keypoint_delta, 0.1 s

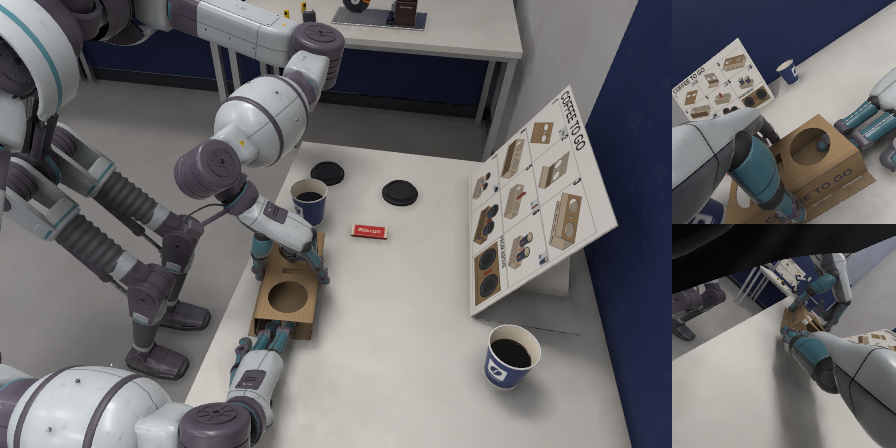R -104 761 372, 17 97 19, 15 -21 96, 36, tips 72 128 92, 37 178 119, 6 191 125. L -79 674 568, 7 100 -1, -99 7 12, 69, tips 21 4 154, 21 -118 156, 9 -54 90. Camera 1521, 0 69 72, 100 0 0

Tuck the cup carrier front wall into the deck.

R501505505501498503497508475t500500500i499491510m500498502 L499501500515499498485501502t501497501i500502500m500500496
